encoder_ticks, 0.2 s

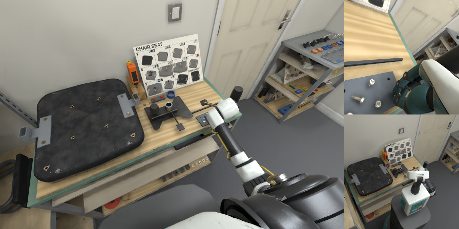R joints 4 26 98 -3 -71 48, 460 -446 45, 5 -5 -100, 74 -67 7, 1, tips 15 37 125, 24 52 125, 6 55 125, -10 42 59, -21 41 54. Torso joints 381. Base. Head -20 50. Camera 72 -31 677, 59 -22 -78, -34 -94 0
2093,2346,3163,2011,1240,2593,1,15,37,125,24,52,125,6,55,125,-10,42,59,-21,41,54,381,0,0,2048,1821,2617

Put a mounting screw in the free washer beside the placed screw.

2093,2349,3171,2014,1231,2593,0,15,44,123,23,50,124,6,50,123,-10,42,59,-21,40,55,381,0,0,2048,1822,2617
